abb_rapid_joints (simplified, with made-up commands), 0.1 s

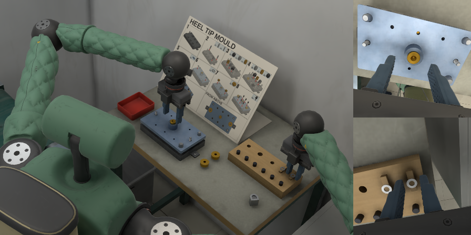R joints 91 72 -77 123 -83 101 -115, 610 -389 55, 0 0 -100, -24 -97 0, 24. L joints 102 37 -82 125 105 -97 75, 566 46 105, 0 0 -100, -24 -97 0, 52. Torso joints 455. Camera -594 -631 1283, 65 37 -66, 54 -84 6
T_ROB_R: MoveAbsJ [90.8,72.4,-77.1,123.1,-82.6,100.9,-114.6], v10, fine, tool0;
T_ROB_R: g_MoveTo 24.4;
T_ROB_L: MoveAbsJ [101.6,37.5,-82.4,124.8,105.5,-96.6,74.7], v10, fine, tool0;
T_ROB_L: g_MoveTo 52.0;
Set_torso [455.4];

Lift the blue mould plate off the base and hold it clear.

T_ROB_L: MoveAbsJ [99.5,37.4,-83.5,125.0,103.1,-95.3,74.5], v200, fine, tool0;
